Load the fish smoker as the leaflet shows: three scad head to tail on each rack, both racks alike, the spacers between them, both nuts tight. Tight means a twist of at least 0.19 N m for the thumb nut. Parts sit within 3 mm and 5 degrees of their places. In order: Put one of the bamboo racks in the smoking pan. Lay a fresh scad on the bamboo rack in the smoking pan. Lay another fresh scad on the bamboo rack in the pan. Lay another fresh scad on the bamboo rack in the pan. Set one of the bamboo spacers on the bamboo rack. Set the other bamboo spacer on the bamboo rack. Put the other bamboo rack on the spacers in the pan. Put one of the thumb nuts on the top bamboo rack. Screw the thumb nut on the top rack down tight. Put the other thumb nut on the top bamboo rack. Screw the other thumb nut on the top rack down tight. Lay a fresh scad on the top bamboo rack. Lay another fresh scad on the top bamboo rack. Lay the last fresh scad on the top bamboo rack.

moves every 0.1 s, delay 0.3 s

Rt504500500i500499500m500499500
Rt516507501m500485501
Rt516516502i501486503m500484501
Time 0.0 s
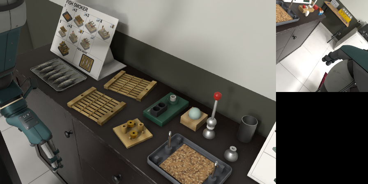C537 R438643372500600500576500435096t515488623i521606624m504606625e446512360

Rt512529504i502484504m499487502
Rt507528502i503483503m499484499
Rt506527500i501483501m500484498
Rt507523497i500483500m501484497
Rt507517497i499486500m501485496
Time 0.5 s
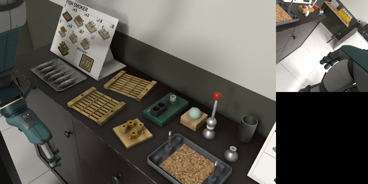C537 R438643372500600500576500435062t532513627i523590628m503588627e446512360

Rt506510497i499488500m501485495
Rt506505497i499489499m501486494
Rt506502498i499488498m500486493
Rt506500499i499487498m500487493
Rt506500499i499490498m500488492
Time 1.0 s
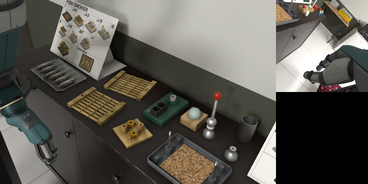C537 R438643372500600500576500435014t542537623i522568628m505563620e446512360

Rt506500498m501489491
Rt506501498m500489491
Rt506500498m501490490
Rt506500498m501491490
Rt505500498m500492489
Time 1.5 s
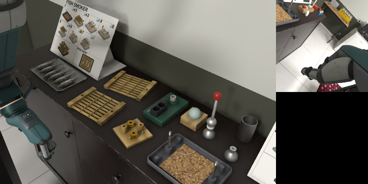C537 R438643372500600500576500435000t551537620i521554625m505544607e446512360

Rt505501498m500493489
Rt505501498m500493489
Rt505501498m500494489
Rt504501498m500497490
Rm500499493
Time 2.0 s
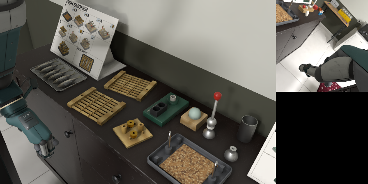C537 R438643372500600500576500435000t560538618i521554625m506531591e446512360

Rt501500499m500501495
Rm500501495
Rm500502496
Rm500502496
Rm500502496
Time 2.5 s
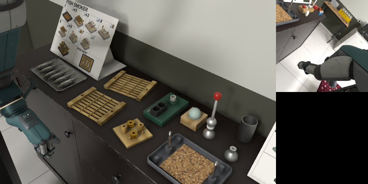C537 R438643372500600500576500435000t564539615i521554625m506529579e446512360

Rm500502496
Rm500502496
Rm500503496
Rm500503496
Rm500503497
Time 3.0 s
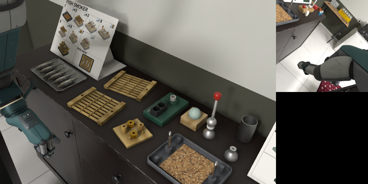C537 R438643372500600500576500435000t564539615i521554625m506532572e446512360

Rm500503497
Rm500503497 B499500498
Rm500503497 B497500489
Rm500503497 B493500474
B489500459
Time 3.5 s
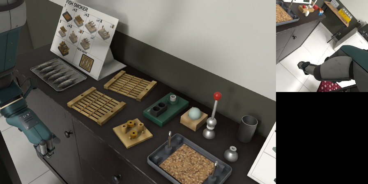C537 R438643372500600500576500435000t564538615i521554625m506537567e446512360

B485501446
R499500499 B482501436
B481501433
B481501432
B481501434
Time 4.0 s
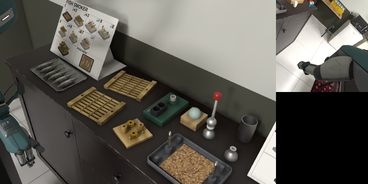C537 R423643362500600500564500423000t564538615i521554625m506540564e429512349

B483501441
B487501453
B490500466
R501500500 B495500482
B500500491
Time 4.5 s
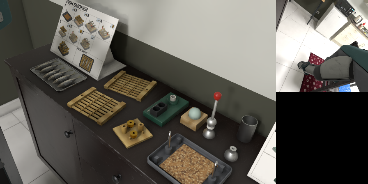C537 R400643353500600500544500410000t564538615i521554625m506540564e403512339

R501500500 B506500487
B511500474
B517500459
R500500499 B522499446
B525499437
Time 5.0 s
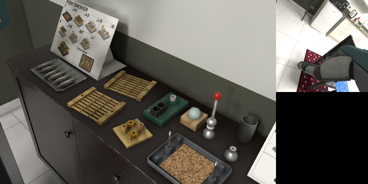C537 R396643349500600500538500407000t564538615i521554625m506540564e398512335

B527498432
R499500500 B529498429
B529498430
B527498434
B524499441
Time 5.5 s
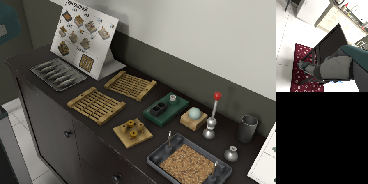C537 R389643332500600500514500401000t564538615i521554625m506540564e387512318

B521499450
B516499460
R500500500 B511500474
hold
B501500502
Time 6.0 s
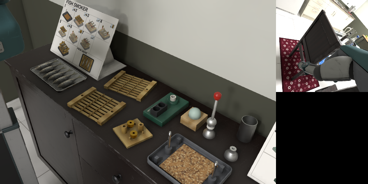C537 R379643318500600500493500400000t564538615i521554625m506540564e374512305

B501500511
B502500520
R501500499 B503500528
B505500536
R501500501 B506500543
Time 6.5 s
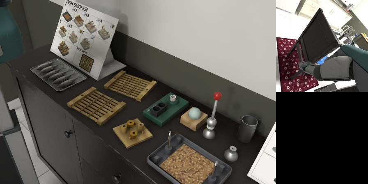C537 R381643317500600500494500400000t564538615i521554625m506540564e376512304

B506500550
B507500557
B508500562
B508500567
B509501572
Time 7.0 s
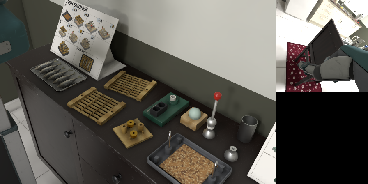C537 R397643317501600500512500401000t564538615i521554625m506540564e395512303

B510501576
R501500500 B510501578
B510501580
B510501580
B511501582
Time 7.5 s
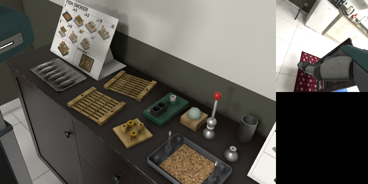C537 R422643323500600500539500408000t564538615i521554625m506540564e424512309

B511501580
B510501580
B509501577
B509501574
B509501569
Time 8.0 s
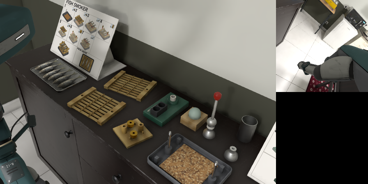C537 R447643337500600501565500424000t564538615i521554625m506540564e452512325

B509501565
B508501560
B507500553
B506500546
B505500540
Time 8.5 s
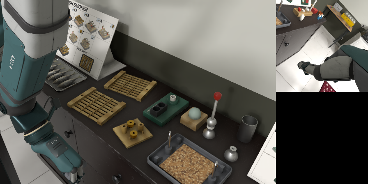C537 R463643355500600501583500444000t564538615i521554625m506540564e472512344

R500500499 B504500534
B503500525
B502500517
B501500508
hold
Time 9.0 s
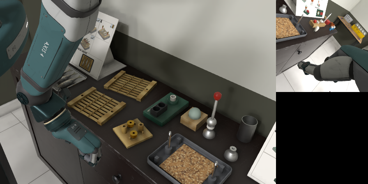C537 R470643366500600500590500456000t564538615i521554625m506540564e480512357

hold
Rt496513496i500495497
Rt495515495
Ri499495497
Ri499497498
hold
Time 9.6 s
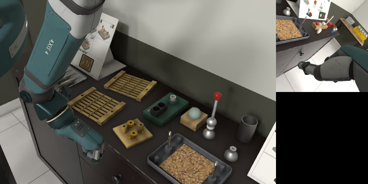C537 R470643367500600500590500457000t562544614i521551624m506540564e481512358

Rt500501500
hold
hold
hold
R506505500501499502500
R512511499502498504500
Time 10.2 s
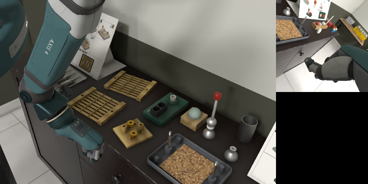C537 R470643367500600500590500457000t559554611i520547621m506540564e481512358

R516513499502497506500
R518513499502496507500
R521513499503496508500
R523513499503496508500
R525511501503495509500
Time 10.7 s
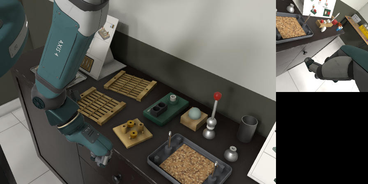C537 R476648367492600503592509461000t559554611i520547621m506540564e481511361

R526508502503495509500
R527504502503495509500
R528501502503495510500
R529497503503495510500
R528494504503495510500
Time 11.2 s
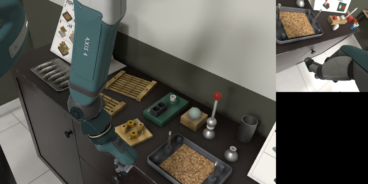C537 R489654367474596507592527471000t559554611i520547621m506540564e482508366

R527491505503495510500
R526489505503495510500
R524486506502496509500
R522484506502496508500
R520482507502496508500
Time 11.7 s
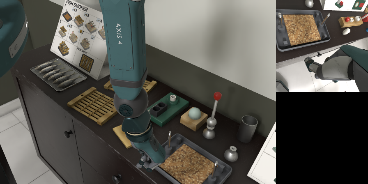C537 R504650370455589508587545481000t559554611i520547621m506540564e483504372

R518482506502496508500
R515483505501497506500
R512486504501498505500
R507492502501498503500
R502497501500499501500
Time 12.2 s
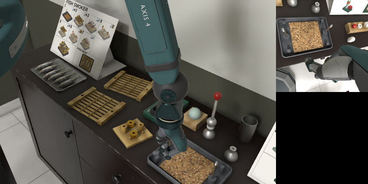C537 R514640373442581507581558489000t559554611i520547621m506540564e483501376

hold
hold
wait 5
Re496502501
hold
R500499500e495502501
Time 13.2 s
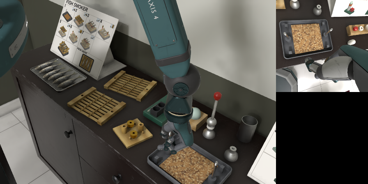C537 R515638374440580507579560491000t559554611i520547621m506540564e483501377

Re493503501
Re495503501
Re491505502
Re495503501
R500499500e493504501
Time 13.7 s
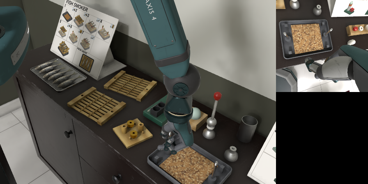C537 R516638374440580507579560491000t559554611i520547621m506540564e480502377

Re490506502
Re491505502
Re491506502
Re490507502
Re489508502
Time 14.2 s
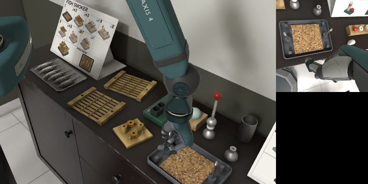C537 R515638374440580507579560491000t559554611i520547621m506540564e476504378

Re489508502
Re490508502
Re490508502
Re490509502
Re490509502
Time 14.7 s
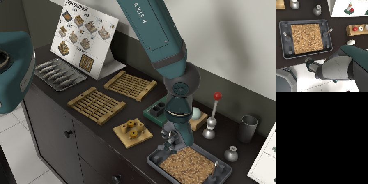C537 R515638374440580507580560491000t559554611i520547621m506540564e470508379

Re490509502
Re490510502
Re490510502
Re490510502
Re490511502
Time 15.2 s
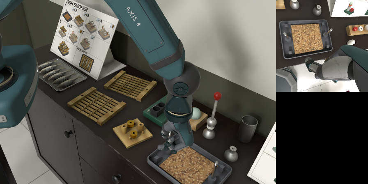C537 R515638374440580507579560491000t559554611i520547621m506540564e465513380

Re490511502
Re490512502
Re490512502
Re489515502
Re495507501
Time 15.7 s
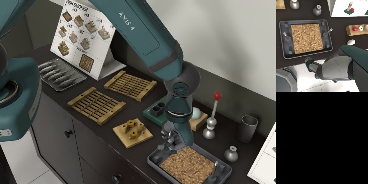C537 R515638374440580507579560491000t559554611i520547621m506540564e459519382

Re491514502
R500501500e495508501
Re492511502
Re490514502
Re492511502
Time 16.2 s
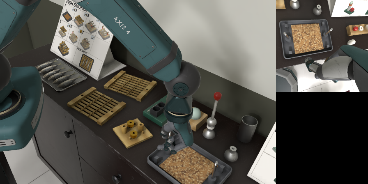C537 R515638374440580507579560491000t559554611i520547621m506540564e456523382

Re495508501
hold
R500501500e499504500
hold
hold
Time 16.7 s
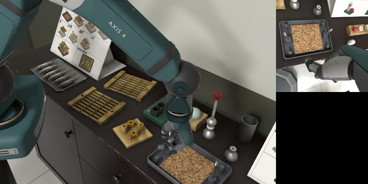C537 R515638374440580507579560491000t559554611i520547621m506540564e452528383

hold
hold
R496505511500496500500
R491509523500492500500
R489510529500491500500
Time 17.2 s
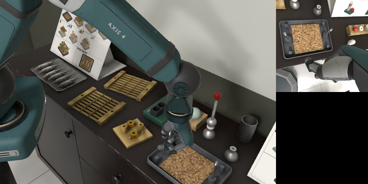C537 R515638374440580507579560491000t559554611i520547621m506540564e452529383

R489511531500490500500
R487512532500489500500
R486512534500488500500
R486512535500488500500
R487513535500488500500
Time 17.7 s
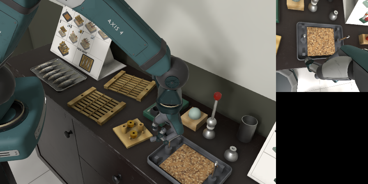C537 R509644388440580496580560505000t559554611i520547621m506540564e450528389

R488513533500489500500
R488513531500490500500
R489510528500490500500
R490508524500492500500
R495504514500496500500
